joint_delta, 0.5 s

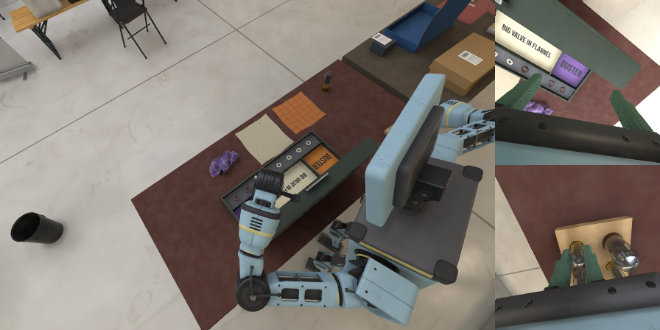R joints 96 133 -121 103 -93 53 -101, 8 -663 852, 0 0 -100, 94 -34 0, 20. L joints 109 37 -65 110 104 -115 77, 397 170 1201, 0 0 -100, 0 100 0, 110. Torso joints 493. Base. Camera 265 395 2036, 31 -34 -89, -84 -54 -9

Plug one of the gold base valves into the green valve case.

R445539622560535576483495 L499500499499499500499500 B500500500
